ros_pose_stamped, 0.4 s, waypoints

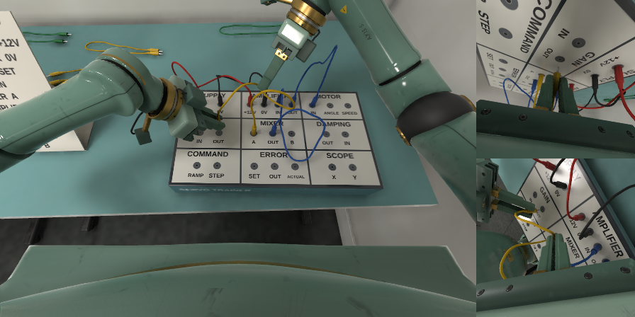R 508 -56 152, -39 47 -79, 78 -29 -55, 2. L 440 46 108, 21 -60 -78, 95 32 0, 11. Base. Head 0 66. Camera 178 0 501, 40 0 -91, 0 -100 0
right_pose: {position: {x: 0.5075, y: -0.0562, z: 0.1521}, orientation: {x: -0.801, y: -0.505, z: 0.041, w: 0.320}}
right_gripper: {position: 0.0024}
left_pose: {position: {x: 0.4402, y: 0.0462, z: 0.1076}, orientation: {x: 0.549, y: 0.766, z: -0.194, w: 0.273}}
left_gripper: {position: 0.0106}
base: {forward: 0.0000, left: 0.0000, turn_left: 0.000}
head: {pan: 0.001, tilt: 1.154}

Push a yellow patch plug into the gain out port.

right_pose: {position: {x: 0.5078, y: -0.0561, z: 0.1515}, orientation: {x: -0.801, y: -0.505, z: 0.041, w: 0.320}}
right_gripper: {position: 0.0000}
left_pose: {position: {x: 0.4413, y: 0.0469, z: 0.1033}, orientation: {x: 0.553, y: 0.773, z: -0.182, w: 0.254}}
left_gripper: {position: 0.0000}
base: {forward: 0.0000, left: 0.0001, turn_left: 0.000}
